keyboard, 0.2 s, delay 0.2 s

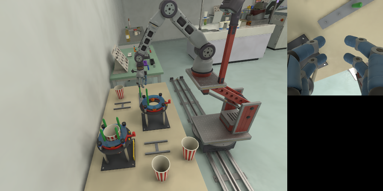R -77 626 1086, 0 100 0, 40 0 91, 32, tips 19 -24 147, 18 24 146, -18 24 147, -18 -24 146. Base. Camera 830, -6 56 82, 99 11 0

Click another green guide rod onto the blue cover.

> a7 f25 w28 x1
